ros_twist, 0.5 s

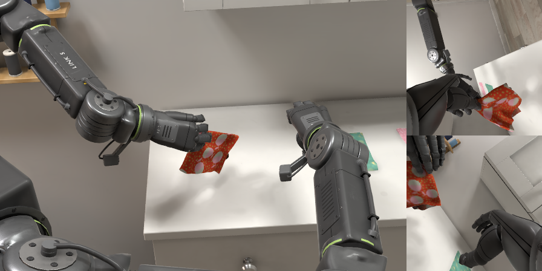R 644 -137 999, 47 36 -81, 42 72 56, 55, tips 12 5 105, 18 73 105, 3 73 105, -10 73 102, -23 74 92. L 515 -2 1001, 83 16 -53, -19 98 0, 0, tips 12 -36 105, 21 -44 106, 3 -45 106, -10 -38 103, -23 -39 92. Camera -63 -586 1606, 57 57 -59, 68 -73 -4

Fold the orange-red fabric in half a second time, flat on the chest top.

right_twist: {linear: {x: -0.014, y: -0.005, z: 0.021}, angular: {x: 0.26, y: 0.30, z: -0.05}}
right_gripper: {position: 0.055}
right_thumb: {thumb_x: 0.000, thumb_y: 0.000, thumb_z: 0.000}
right_index: {index_x: 0.000, index_y: 0.000, index_z: 0.000}
right_middle: {middle_x: 0.000, middle_y: 0.000, middle_z: 0.000}
right_ring: {ring_x: 0.000, ring_y: 0.000, ring_z: 0.000}
right_little: {little_x: 0.000, little_y: 0.000, little_z: 0.000}
left_twist: {linear: {x: 0.000, y: 0.000, z: 0.000}, angular: {x: 0.00, y: 0.00, z: 0.00}}
left_gripper: {position: 0.000}
left_thumb: {thumb_x: 0.000, thumb_y: 0.000, thumb_z: 0.000}
left_index: {index_x: 0.000, index_y: 0.000, index_z: 0.000}
left_middle: {middle_x: 0.000, middle_y: 0.000, middle_z: 0.000}
left_ring: {ring_x: 0.000, ring_y: 0.000, ring_z: 0.000}
left_little: {little_x: 0.000, little_y: 0.000, little_z: 0.000}
